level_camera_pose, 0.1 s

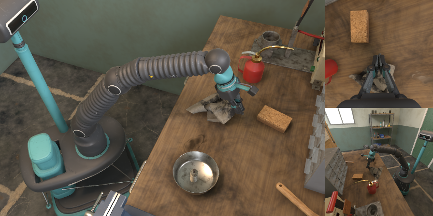R 226 899 694, 40 91 -11, -55 14 -82, 3. Camera 1804, -4 78 62, 100 5 0
R557725423540591489445514418003

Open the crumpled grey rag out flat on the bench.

R558715422554583486448520417006
